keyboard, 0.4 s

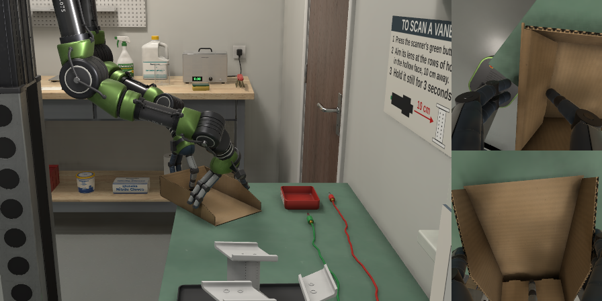R -12 541 1366, -12 98 16, -78 1 -63, 126, tips 0 -96 131, 12 96 133, -12 98 132. L -125 541 1506, 2 100 -3, 61 -4 -79, 56, tips 0 40 146, 12 -33 147, -12 -33 147. Base. Camera 1397, 0 28 96, 100 0 0

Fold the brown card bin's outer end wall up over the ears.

L> x17 thumb 0 -4 -1
